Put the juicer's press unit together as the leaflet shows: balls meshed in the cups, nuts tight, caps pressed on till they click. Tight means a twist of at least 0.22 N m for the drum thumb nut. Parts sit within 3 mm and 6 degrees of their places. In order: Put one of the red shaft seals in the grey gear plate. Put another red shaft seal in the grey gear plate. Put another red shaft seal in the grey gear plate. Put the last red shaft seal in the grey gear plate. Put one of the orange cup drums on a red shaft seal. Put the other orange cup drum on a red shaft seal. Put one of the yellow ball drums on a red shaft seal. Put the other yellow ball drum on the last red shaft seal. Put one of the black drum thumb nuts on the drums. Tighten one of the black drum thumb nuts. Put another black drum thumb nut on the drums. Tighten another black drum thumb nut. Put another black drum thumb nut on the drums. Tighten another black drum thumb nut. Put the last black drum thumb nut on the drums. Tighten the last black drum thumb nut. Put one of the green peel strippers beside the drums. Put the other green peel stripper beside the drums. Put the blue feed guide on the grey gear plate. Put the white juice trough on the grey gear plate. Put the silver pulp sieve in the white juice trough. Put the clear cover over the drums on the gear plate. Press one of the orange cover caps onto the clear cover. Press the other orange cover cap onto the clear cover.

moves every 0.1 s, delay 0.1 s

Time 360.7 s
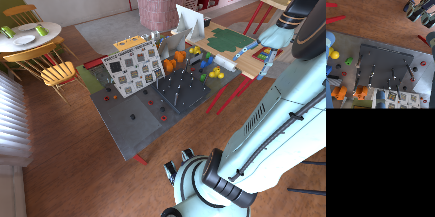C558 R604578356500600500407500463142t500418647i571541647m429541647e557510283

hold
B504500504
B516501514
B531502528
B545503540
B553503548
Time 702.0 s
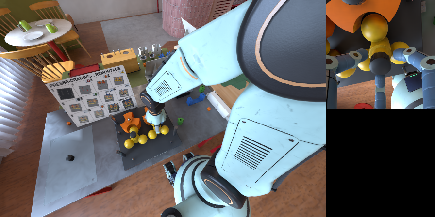C558 R493640311500600500591500459045t500470646i526516646m473515646e533509275

R500499500500489500500
R500500500500479500500
R500500501500469500500
R500500500500461500500
R500500500500454501500
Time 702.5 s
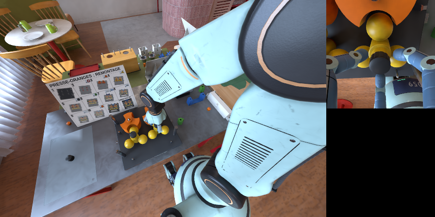C558 R493639311500600500599500489045t500470646i527516646m473515646e533509275

R501500500500450501500
R501500500500448500500
R500500500500448500500
R499500500500447500500
R499500500500448500500
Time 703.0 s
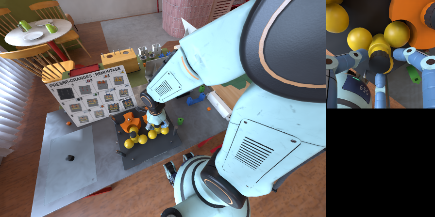C558 R493639311500600500568500573045t500470646i527516646m473515646e534509275

R500500500500449500500
R500500500500447500500
R500500500500447500500
R500500500500448500500
R500500500500448500500
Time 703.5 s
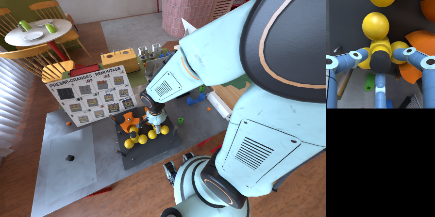C558 R493639311500600500475500597045t500470646i527516646m473515646e534509275

R500500500500448499500
R500500500500448499500
R500500500500447500500
R500500500500448500500
R500500500500448500500
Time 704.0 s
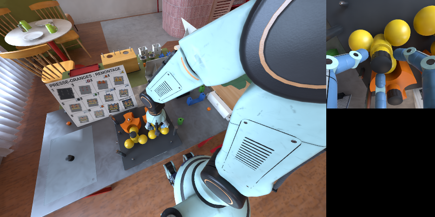C558 R493639311500600500405500532045t500470646i527516646m473515646e534509275

R500500500499447500500
R500500500500447500500
R500500500500448500500
R500500500500448500500
R500500500500447500500
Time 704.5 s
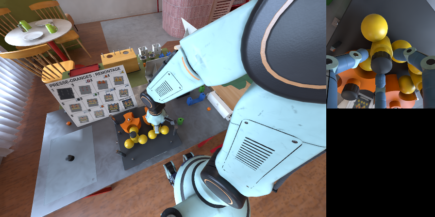C558 R493639311500600500421500439045t500470646i527516646m473515646e534509275

R500500500500448500500
R500500500500448500500
R500500500500449500500
R500500500500454500500
R500500500500462500500
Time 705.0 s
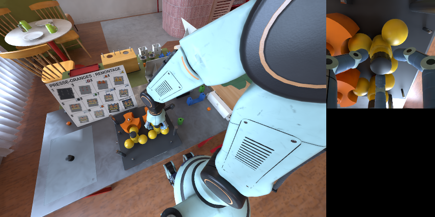C558 R493639311500600500507500400045t500470646i527516646m473515646e534509275

R501500500500471500500
R501500500500480500500
R500500500500490500500
hold
hold
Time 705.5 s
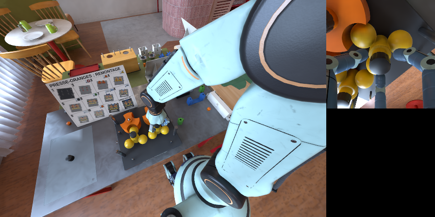C558 R493639311500600500553500415045t500470646i527516646m473515646e534509275

Rt500504500i496497500m504498500
hold
Rm504498500
Rt500504500i496498500m504498500
Rt500499500i499500500m501500500
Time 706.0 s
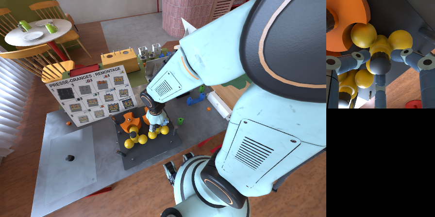C558 R493639311500600500553500415037t500474646i523513646m477513646e534509275

Rt500503499i495497498m505497498
Rt500500501i499499500m501500500
Rt500504499i495497498m505497498
Rt500506498i492496497m509495497
Rt500503499i495498498m505497498
Rt500503499i495497498m506497498
Rm506496498
Rt500504499
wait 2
R500500501500503500500m507496497
R500500501500509500500i494497498
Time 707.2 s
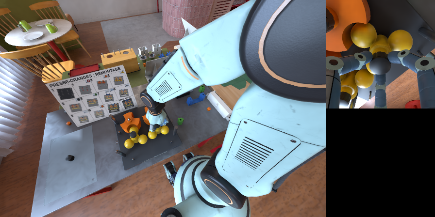C558 R493639311500600500553500415029t500477646i519510645m480512646e534509275

R500501500500516500500t500504498
R500501500501524500500t500505498i492496497m508494496
R500501500501531500500t500506498i491496496m509494496
R500501501500536500500
R500501501500539500500
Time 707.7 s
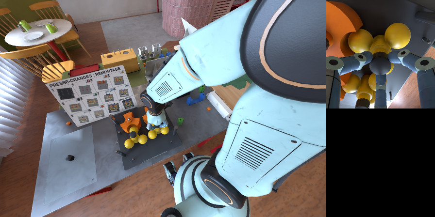C558 R493639311500600500512500401029t500478646i519510645m480512646e534509275

R500501501500540500500t500505498m509493496
R500500501500541500500
R500501501500541500500
R500501501500541500500
R500500501500541500500
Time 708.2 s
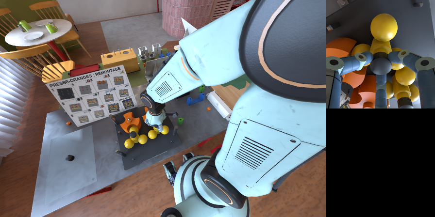C558 R493639311500600500440500420028t500478645i519511645m480512646e533509275

R500501501500541500500
R500501501500542500500
R500500501500541500500
R500501501500541500500
R501501501500540500500
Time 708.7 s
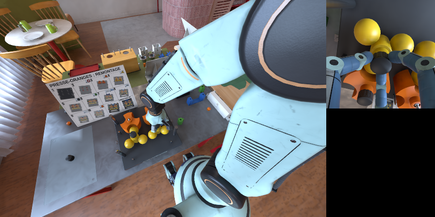C558 R493639311500600500401500485029t500478645i519511646m481512646e533509275

R501500501500541500500
R501501501500541500500
R501501501500541500500i489496496m507493496
R501501501500541500500
R501501501500541499500
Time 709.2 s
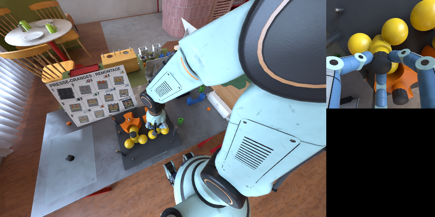C558 R493640311500600500419500559028t500478646i520510646m481512645e533509275

R501500501500541499500
R501501501500540500500
R501501501500541500500
R501501501500541500500
R501501500500540500500i489498496
